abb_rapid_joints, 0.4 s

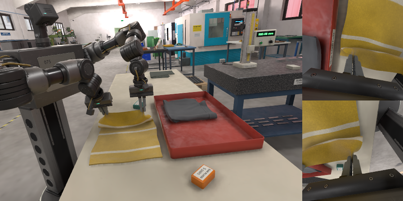R joints 91 25 -90 120 -58 11 69, 392 -15 99, -22 50 -84, -88 -47 -6, 5. L joints 110 7 -116 88 -67 21 -68, 552 79 96, 0 -1 -100, -86 -51 0, 4. Torso joints 645. Base. Camera 960 -633 444, -42 84 -35, 90 43 -7
T_ROB_R: MoveAbsJ [91.3,25.3,-89.9,119.6,-58.1,11.4,68.7], vmax, fine, tool0;
T_ROB_R: g_MoveTo 4.6;
T_ROB_L: MoveAbsJ [110.4,6.8,-116.3,88.1,-66.5,21.1,-68.1], vmax, fine, tool0;
T_ROB_L: g_MoveTo 4.1;
Set_torso [645.4];
Set_base [0.0,0.0,0.0];

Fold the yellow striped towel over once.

T_ROB_R: MoveAbsJ [84.5,33.4,-91.5,113.6,-54.0,16.0,54.2], vmax, fine, tool0;
T_ROB_R: g_MoveTo 5.2;
T_ROB_L: MoveAbsJ [106.0,-6.1,-123.1,69.4,-69.3,28.5,-75.0], vmax, fine, tool0;
T_ROB_L: g_MoveTo 4.5;
Set_torso [644.4];
Set_base [0.1,0.0,0.0];
